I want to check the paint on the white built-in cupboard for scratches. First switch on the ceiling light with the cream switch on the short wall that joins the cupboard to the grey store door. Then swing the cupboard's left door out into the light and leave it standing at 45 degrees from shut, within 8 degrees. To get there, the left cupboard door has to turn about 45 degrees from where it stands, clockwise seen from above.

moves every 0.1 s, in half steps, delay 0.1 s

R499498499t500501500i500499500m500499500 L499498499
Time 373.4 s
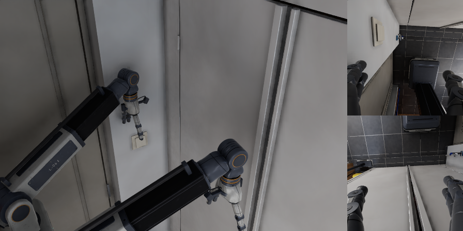C533 R538709429499600500448500586126t500425646i512574647m488574647e517655418 L453708547499600499551500414126t500575645i512426647m488426647e438656530

R497492503507506498500t500509500i500491500m500491500 L501500496
R497484509518516495500t500512500i500488500m500488500 L507504493501500501500
R498474517531528491500t500511499i500489499m500489499 L511510488506500503500
R498466526541536489500t500508499i500490499m500490499 L512516490507500504500
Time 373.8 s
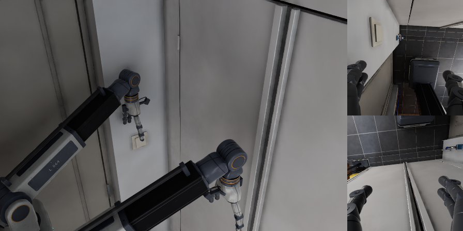C533 R538706431504599512459490590108t500437646i512562647m488562647e514654414 L454709546498600501551502414126t500575645i512426647m488426647e440657528

R495458534548542490500t500506500i500489500m500489500 L514522494509500505500
R495454540552546491500t500506500i500488500m500488500 L516528501512498508500
R494452544554546493500t500506500i500488500m500488500 L516536507513498510500
R496450545556546496500t500507500i500488500m500488500 L516540509516498509500
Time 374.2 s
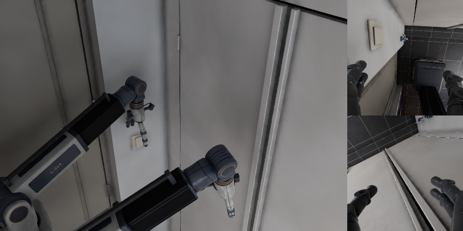C533 R538696441520588544488458590087t500444646i512548647m488548647e504652406 L458716547492599509552511415126t500575645i512426647m488426647e446663524

R496450545557546498500t500508500i500488500m500488500 L517540508516498509500
R496448543557544501500t500509500i500488500m500488500 L517540505516500509500
R495446540558542503500t500509500i500494500m500494500 L518542504516500509500
R495446537561540505500t500509500i500495500m500495500 L518542501517500511500
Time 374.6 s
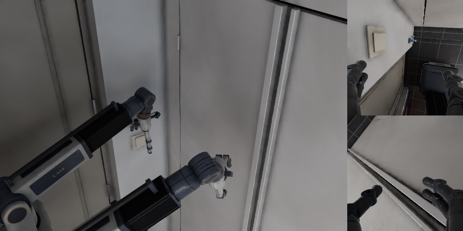C533 R538685451538564566516424564064t500454646i512535647m488535647e493656402 L462726549485597520551525418126t500575645i512426647m488426647e453672520

R495444534562536507500t500509500i500496500m500496500 L518542501519500509500
R497444530562534507500t500503500i500499500m500499500 L520542502519500509500
R498442526564534508500t500508499i500492499m500492499 L518542504516500509500
R501442520564532511500t500504500i500498500m500498500 L517542505516502509500
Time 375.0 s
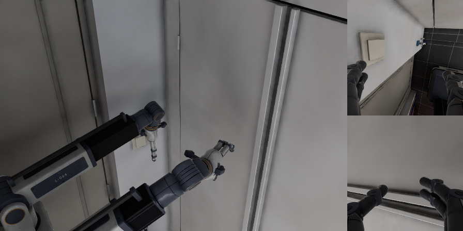C533 R539672458556533576533407516053t500462645i512532646m488532646e483662402 L466736550477592533549540422126t500575645i512426647m488426647e461683515

R502442516565528510500t500505500 L514542505519502509500
R502442510565524510500t500507499i500496499m500496499 L514542505519502509500
R503442506568522509500t500502500i500501500m500501500 L514540505517502508500
R506442500568520509500 L513536504516502507500
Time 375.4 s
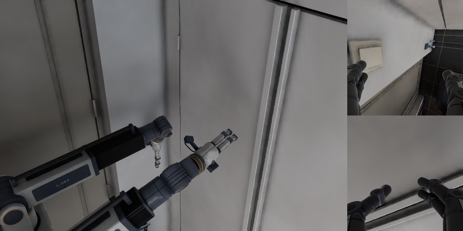C533 R540659461569500572539415463042t500469645i512528646m488528646e477668406 L470745552471585545544553428126t500575645i512426647m488426647e467695510

R506442497570518508500 L510532501513502507500
R508442494571516507500 L508526500511502505500
R511446491571514504500 L506522503509502503500
R511448491571510504500i500501500m500501500 L503516503506502503500
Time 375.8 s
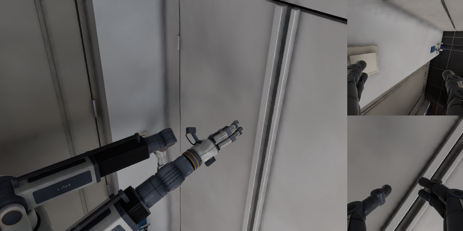C533 R543646460578470555536449422046t500468645i512531646m488531646e475672413 L472752553468579552541561432126t500575645i512426647m488426647e470703507

R512450490571508501500 L501510501504500501500
R515452490572508497500
R517458491572506494500
R521464492572504494500
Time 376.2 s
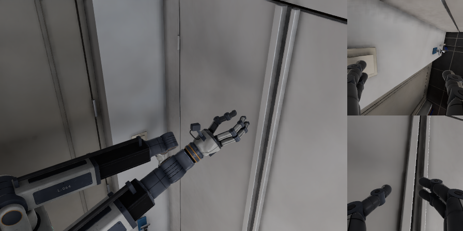C533 R547636457580447528531497405046t500468645i512531646m488531646e479675425 L472753553468578554540563433126t500575645i512426647m488426647e470705507

R524470495569502491500
R527478498566502488500
R524484501558502488500
R520490502545502490500
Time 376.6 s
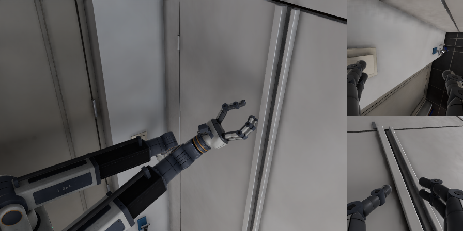C533 R553631456576435498532540414046t500468645i512531646m488531646e488676441 L472753553468578554540563433126t500575645i512426647m488426647e470705507

R511494503529502492500
hold
hold
hold
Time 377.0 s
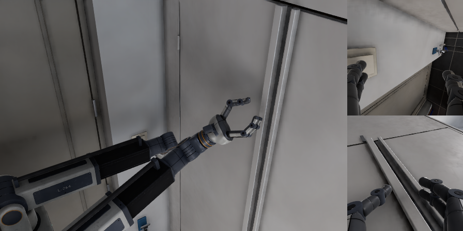C533 R554631457573433488532550419046t500468645i512531646m488531646e491676447 L472753553468578554540563433126t500575645i512426647m488426647e470705507

hold
L499496499
R497492494 L497494497
hold
hold
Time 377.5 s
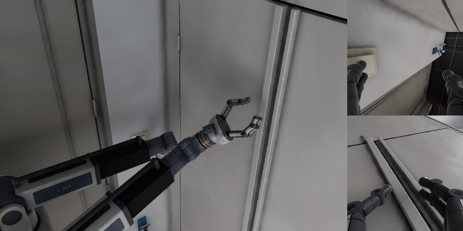C533 R554630456573433488532549419046t500468645i512531646m488531646e491676446 L472753553468578554540563433126t500575645i512426647m488426647e470705507

hold
R501496501 L492510503504500504500
R506494503 L483526506509500505500
R509492503 L478536509510500507500
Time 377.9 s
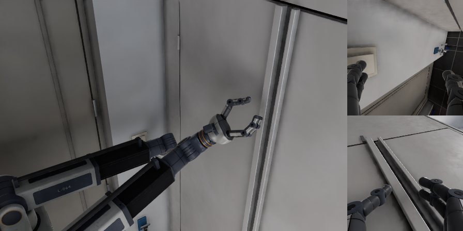C533 R555630457573433488532549419046t500468645i512531646m488531646e492675447 L470756554466576556539566435126t500575645i512426647m488426647e470708506

R509490503 L476534513510500507500
R509490503 L478528518507500504500
R510492504 L479518519504500501500
R510492504 L482508519503500500500
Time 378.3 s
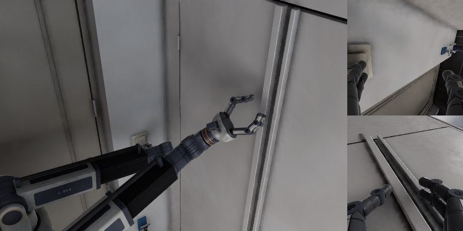C533 R558629458573433488532549419046t500468645i512531646m488531646e495674448 L466763558463571560536570439126t500575645i512426647m488426647e467716507

R510490504 L486500515
R510490504 L489496512
R511490505 L492496509
R510490507 L495496506
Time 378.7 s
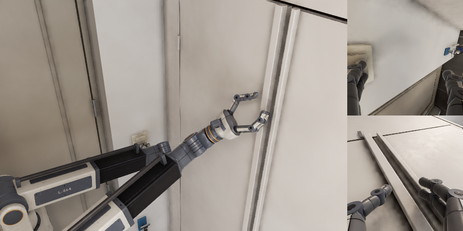C533 R561628459573433488532549419046t500468645i512531646m488531646e497673450 L464763560463571561536571439126t500575645i512427647m488427647e466716509

R507490507 L496498502
R507492507 L502502486499500499500m500498499
R507492504 L509506467494500497500i500498499
R506492503 L506508447486500492500
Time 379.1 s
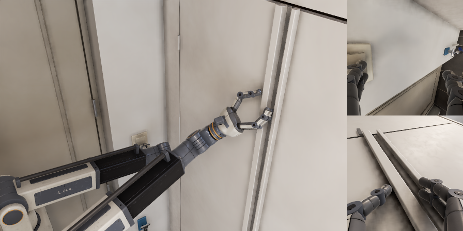C533 R563626461573433488532549419046t500468645i512531646m488531646e500672451 L465764557464572560537570439126t500575646i512426647m488426646e466717507

R504492501 L494510439478500488500
R501494501 L480510445474500484500
R501494501t500504500i500496500m500496500 L473510455473500482500
R503496500t500512500i500488500m500488500 L466510463471500484500
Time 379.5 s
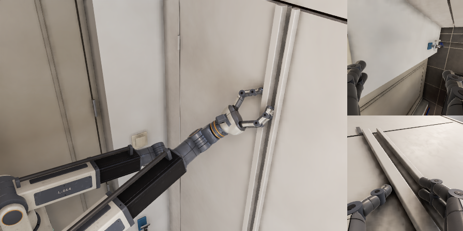C533 R564626462573433488532549419045t500469645i512531646m488531646e501671452 L462767545473585546544553427126t500575646i512426646m488426646e458713504

R503496500 L464508466471500484500
Rt500502500i500499500m500499500 L461508471470500482500
Rt500503498i500501499m500497499 L461508474471500481500
Rt500503498 L461506477473500482500
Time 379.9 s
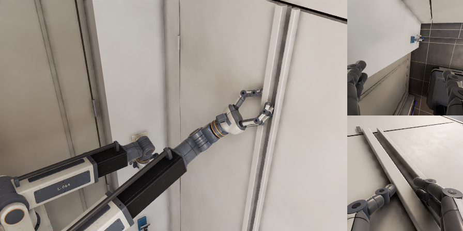C533 R564625462573433488532549419033t500475645i512524646m488525647e501671452 L454770538485595526549530418126t500575646i512425646m488426646e444709507

Rt500507498i500496499m500494499 L464506480474500487500
Rt500507499 L470506485480500489500
L476504488484500491500
Ri500498500 L486500492
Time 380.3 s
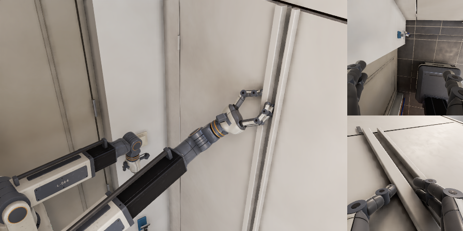C533 R564625462573433488532549419028t500477645i512520645m488524646e501671452 L448771535494599510551512415126t500575646i512425646m488426646e434709511

hold
Ri500499500m500495499
Rt500507498i500498500m500494499 L500498500
Rt500508498i500498500
Rt500509498i500497500m500494499
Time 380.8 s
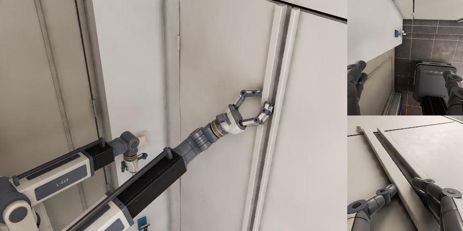C533 R564625462573433488532549419026t500477645i512518645m488522646e501671452 L447771534495599509551511415126t500575646i512425646m488426646e433709511

Rt500510497i500497499m500493498
Rt500511497i500496499m500491498 L501498499
Rm500490498
Rt500512496i500497499m500489497
Rt500513496i500497499m500488497
Rt500514495i500497499
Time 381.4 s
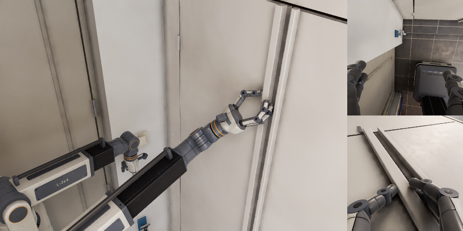C533 R564625462573433489532549419022t500479645i512513644m488522647e501671452 L447772534494599509551511415126t500575646i512425646m488426646e433709511

R497500492501502501500t500515495i500497499m500487496
R485500486501504501500t500516494i500497499m500486496
R471500478501508499500t500517494i500497499m500485495
R455500472501512499500t500518493i500496499
R441500466501514501500m500484495
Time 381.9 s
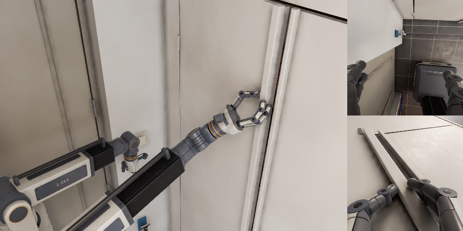C533 R560625460572432486529548417021t500479645i512511644m488522647e497671452 L448772535494599509551511415126t500575646i512425646m488426646e433709511

R428500462501518501500t500519492i500495498m500483494
R420500463503520500500t500520492
R418500464503522500500i500494498m500482494
R416500467503522500500t500521491i500493497m500481493
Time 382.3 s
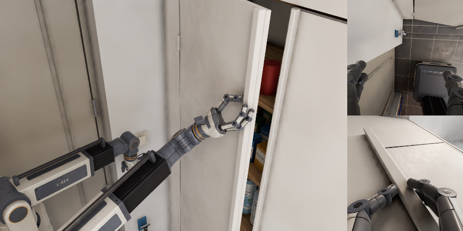C533 R544625454570433476518549414020t500479645i512511644m488522647e483672450 L447772534494599509551511415126t500575646i512425646m488426646e433709511

R414500471503522500500t500522491
R414500474503522500500
R412500477503520500500t500521491
R412500480503520500500t500520492m500482494
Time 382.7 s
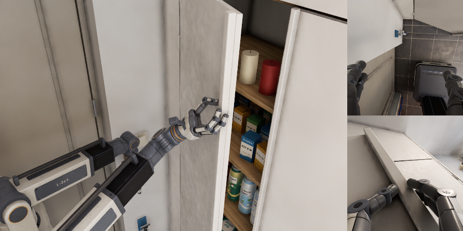C533 R526625449565432466504548413020t500479645i512511644m488522647e469672450 L447772535494599509551511415126t500575646i512425646m488426646e433709511

R410502484503522500500i500494498
R412502488503522500500
R412502491503522500500
R412502494503522500500
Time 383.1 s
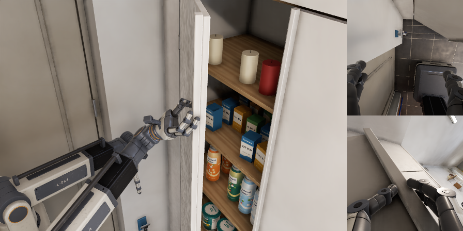C533 R507625447559432456491548413020t500479645i512510644m488521647e457672453 L447772535494599509551511415126t500575646i512425646m488426646e433709511

R411502498504522501500t500519493i500496498m500484495
R411502501504522501500t500518493
R414502504503520500500i500497498m500485495
R420502506503520500500t500517494
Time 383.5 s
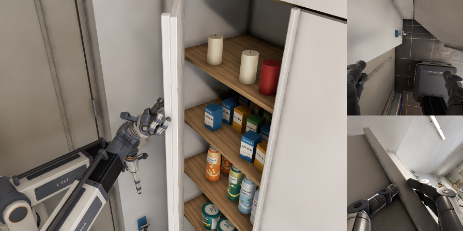C533 R488625448552433447477548416020t500479645i512510644m488521647e445672459 L447772535494599509551511415126t500575646i512425646m488426646e433709511

R429502505503518500500t500516494i500498499m500486495
R444502504503514500500
R459502503504510498500
R474500498504508498500
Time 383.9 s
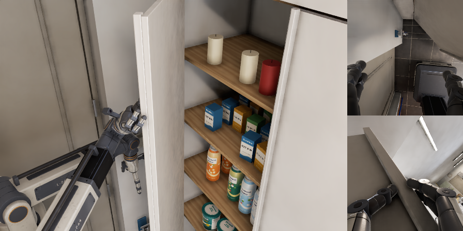C533 R474625451545433442467548419020t500479645i512511644m488521647e438672464 L447772535494599509551511415126t500575646i512425646m488426646e433709511

R489500495
hold
hold
R497502492t500508498i500499500m500493498
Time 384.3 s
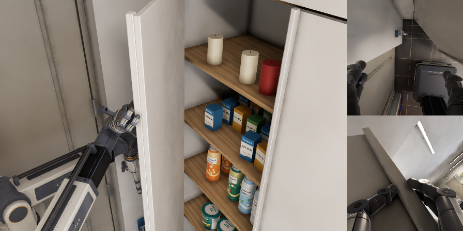C533 R472625452544433440466549420020t500479645i512511644m488521647e438672465 L447772535494599509551511415126t500575646i512425646m488426646e433709511

R494502492t500501500i500501500m500500501
Rt500499500i500502500m500502500
R494500495t500498499i500504500m500503499
R494498495t500498499i500505500m500504499
R490498496t500494499i500512501m500508499
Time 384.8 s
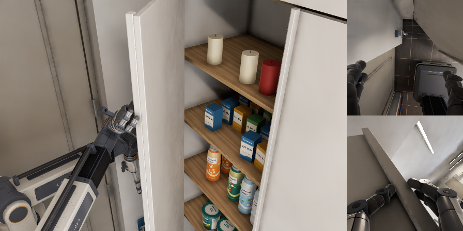C533 R471625452544433440465549420027t500474646i512513644m488523647e437672465 L448772534494599509551511415126t500575646i512425646m488426646e433709511

R482500499t500487500i500519502m500512500
R472500504t500486500i500517502
R456502508t500494500i500512501m500506500
R442504512t500501500i500506501m500502500
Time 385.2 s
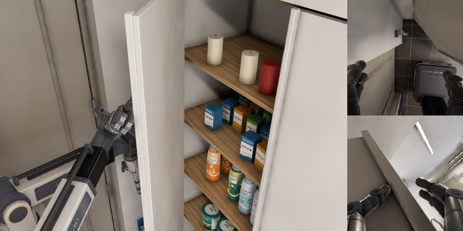C533 R466626452544433440465550420054t500461645i512530646m488534647e432673466 L447771534494599509551511415126t500575646i512425646m488426646e433709511

R431506515t500503500
R427506516
R437504512i500501500
R454502508
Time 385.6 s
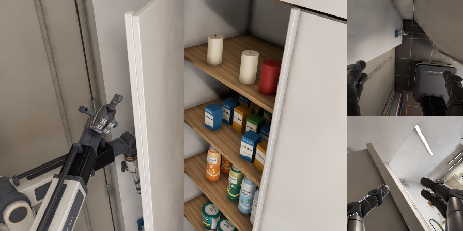C533 R452627456544433440466549420054t500464645i512534647m488535647e420674469 L447771534494599509551511415126t500575646i512425646m488426646e433709511

R475500504
hold
hold
R500498497
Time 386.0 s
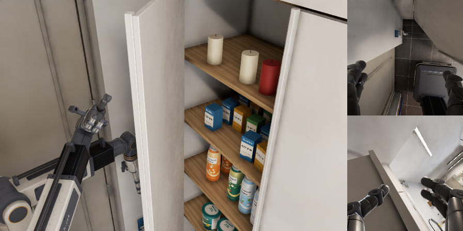C533 R447628457543433440466550420055t500464645i512535647m488535647e418674470 L447771534494599509551511415126t500575646i512425646m488426646e433709511

hold
hold
R500500497
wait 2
R500498497
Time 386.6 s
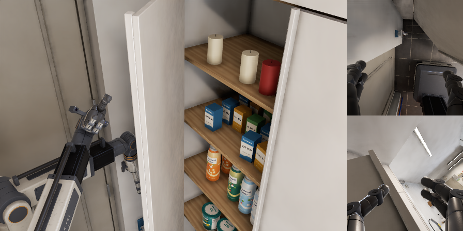C533 R447628457543433440466550420055t500464645i512535647m488535647e418674470 L447771534494599509551511415126t500575646i512425646m488426646e433709511

hold
hold
hold
hold
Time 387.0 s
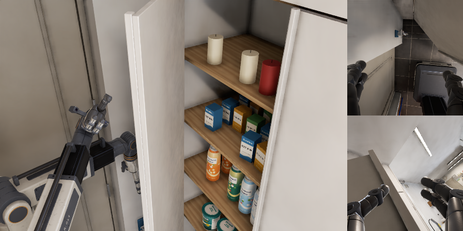C533 R447628457543433440466550420055t500464645i512535647m488535647e418674470 L447771534494599509551511415126t500575646i512425646m488426646e433709511

hold
hold
hold
hold
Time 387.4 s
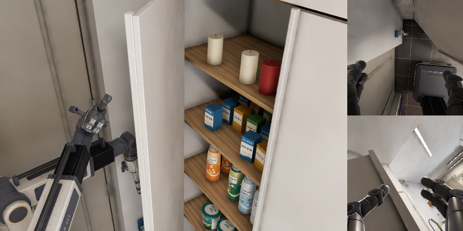C533 R447628457543433440466550420055t500464645i512535647m488535647e418674470 L447771534494599509551511415126t500575646i512425646m488426646e433709511

done
